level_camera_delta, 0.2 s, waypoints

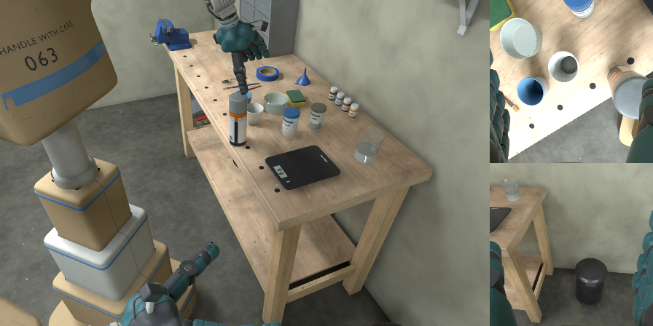R -10 556 289, 84 22 50, 50 4 -86, 156, tips 0 -96 181, 43 93 184, 14 93 184, -14 93 184, -43 93 184. L 27 563 1128, 36 93 11, -21 19 -96, 156, tips 0 97 180, 43 -93 183, 14 -93 183, -14 -93 183, -43 -93 183. Camera 823, 1 66 75, 100 -2 0

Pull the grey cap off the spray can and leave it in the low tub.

R500500500500500500500 L487515477492501488500
